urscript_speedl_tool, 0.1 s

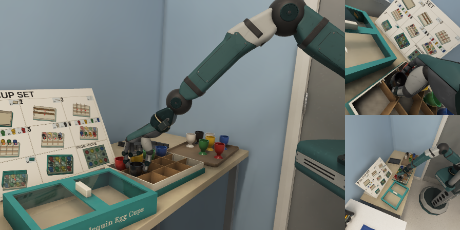R -92 295 796, -3 100 -7, -94 0 35, 28, tips 15 17 124, 15 75 125, 7 45 63. Base. Camera 354, 1 16 99, 100 -6 0

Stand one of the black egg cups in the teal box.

speedl(in_tool([-0.004, 0.001, -0.002, 0.00, 0.00, 0.00]), a=5)
rq_move(165)
set_thumb([0.000, 0.000, 0.000])
set_index([0.000, 0.000, 0.000])
set_middle([0.000, 0.000, 0.015])
set_base([0.000, 0.000, 0.00])
